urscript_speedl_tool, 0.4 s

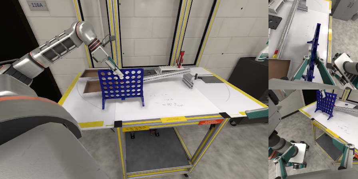R 311 252 162, -65 66 37, 43 -8 90, 144. L -80 263 567, 58 81 6, 10 0 -99, 14. Camera 1410, 0 55 84, 100 0 0

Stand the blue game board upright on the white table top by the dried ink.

speedl(in_tool([0.000, 0.000, 0.000, 0.00, 0.00, 0.00]), a=5) # right
rq_move(0) # right
speedl(in_tool([-0.177, -0.006, -0.125, 0.00, 0.00, 0.00]), a=5) # left
rq_move(255) # left
